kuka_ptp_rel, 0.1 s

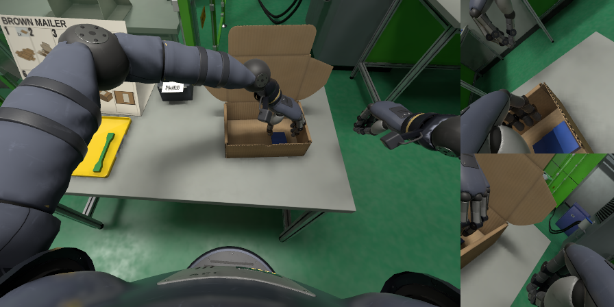R joints 35 86 -51 124 44 -35 45, 496 -332 936, 24 5 -97, 94 23 25, 0, tips 14 45 123, 20 52 125, 4 50 125, -13 51 121, -28 53 109. L joints 91 5 -113 75 -63 34 149, 518 -132 879, 0 0 -100, -6 100 0, 56, tips 16 -12 125, 21 -83 126, 4 -83 125, -13 -83 121, -28 -86 109. Torso joints 688. Camera 119 4 1385, 52 3 -85, 6 -100 0

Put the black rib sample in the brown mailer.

L: PTP_REL {A1 1.80, A2 2.84, A3 0.31, A4 3.38, A5 0.12, A6 -0.55, A7 0.82}
